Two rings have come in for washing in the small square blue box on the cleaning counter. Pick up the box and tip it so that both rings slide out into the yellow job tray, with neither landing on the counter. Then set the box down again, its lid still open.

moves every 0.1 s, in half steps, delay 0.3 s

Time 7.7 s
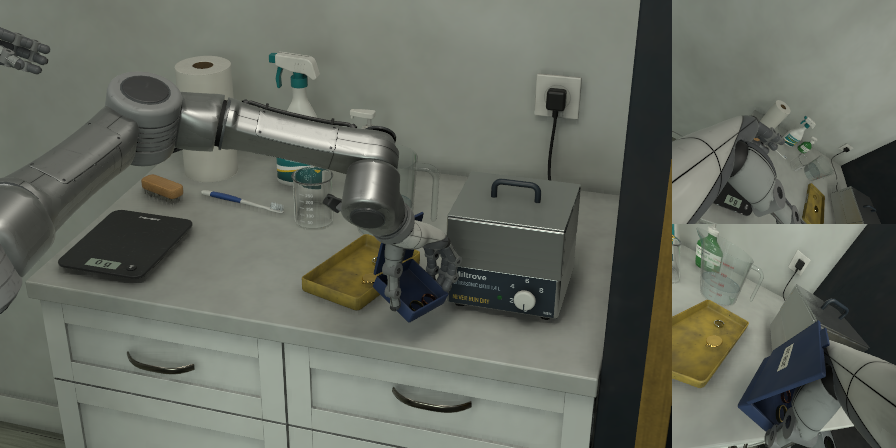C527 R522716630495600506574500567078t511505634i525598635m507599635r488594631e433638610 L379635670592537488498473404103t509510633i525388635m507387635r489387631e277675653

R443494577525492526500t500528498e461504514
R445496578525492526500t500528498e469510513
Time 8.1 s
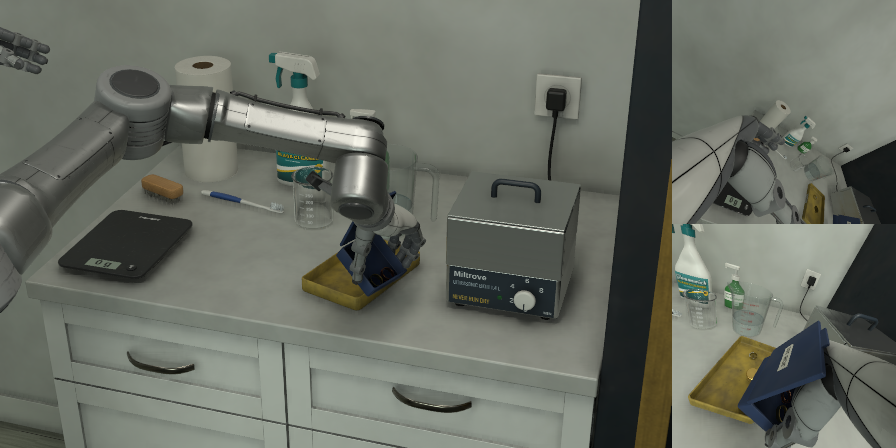C527 R508714646477595522570500572078t511505634i525598635m507599635r488594631e430638611 L379635670592537488498473404103t509510633i525388635m507387635r489387631e277675653

R455504576526492529500t500528498e485528508
R461506568525490531500t500528498e495526502
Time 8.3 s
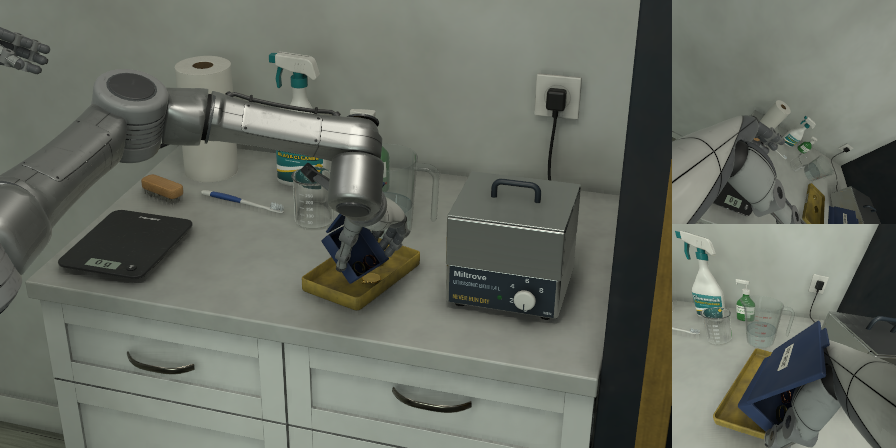C527 R502713655468590529568500574078t511505634i525598635m507599635r488594631e429640612 L379635670592537488498473404103t509510633i525388635m507387635r489387631e277675653

R471508553525490531500t500528498e507530499
R481506537525492531500t500528498e512528495
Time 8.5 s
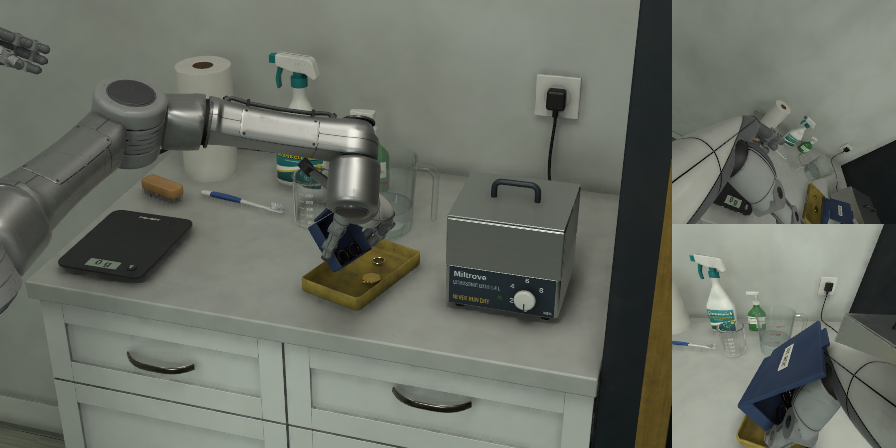C527 R497713663459584536566500576078t511505634i525598635m507599635r489594631e429643612 L379635670592537488498473404103t509510633i525388635m507387635r489387631e277675653

R490506520522494527500t500528498
R497504505519496521500t500528498
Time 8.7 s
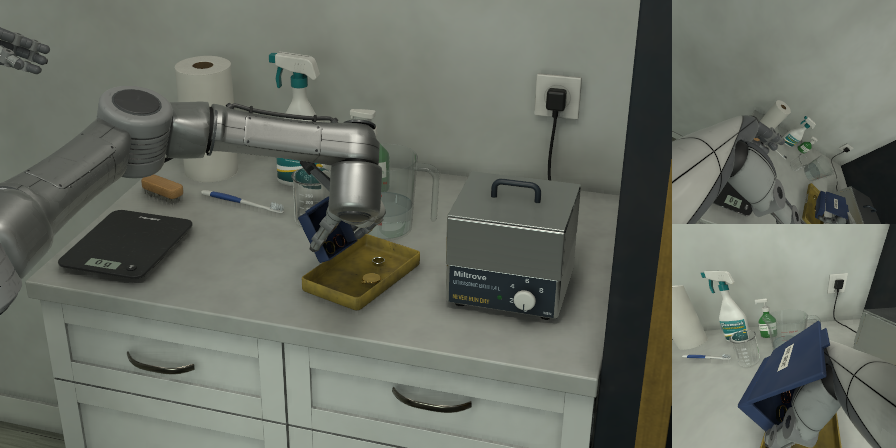C527 R493713669449576540563501578078t511505634i525598635m507599635r489594631e431646611 L379635670592537488498473404103t509510633i525388635m507387635r489387631e277675653

R501502498512498513500t499528498
Rt499528498
